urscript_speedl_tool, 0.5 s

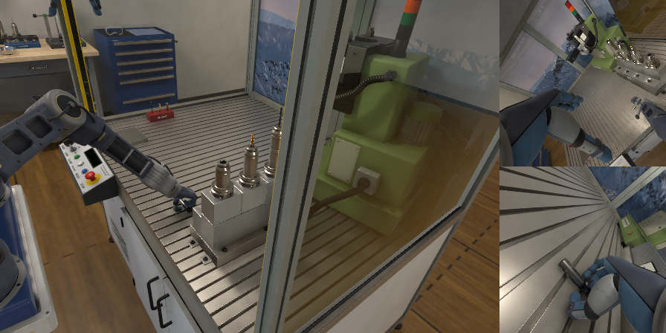R -182 757 882, 0 100 0, 80 0 60, 17, tips 14 18 91, 14 60 91, 6 37 62, -9 34 55. L -414 117 839, 0 100 0, -80 0 -60, 81, tips 13 10 103, 18 -89 104, 3 -89 105, -11 -90 102. Camera 755, 4 54 84, 100 -7 0

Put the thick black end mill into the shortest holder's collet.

speedl(in_tool([0.000, 0.000, 0.000, 0.00, 0.00, 0.00]), a=5) # right
rq_move(223) # right
set_thumb([0.003, 0.010, 0.000]) # right
set_index([0.003, -0.010, 0.000]) # right
set_middle([0.000, 0.000, 0.000]) # right
set_ring([0.000, 0.000, 0.000]) # right
speedl(in_tool([0.000, 0.000, 0.000, 0.00, 0.00, 0.00]), a=5) # left
rq_move(0) # left
set_thumb([0.000, 0.000, 0.000]) # left
set_index([0.000, 0.000, 0.000]) # left
set_middle([0.000, 0.000, 0.000]) # left
set_ring([0.000, 0.000, 0.000]) # left
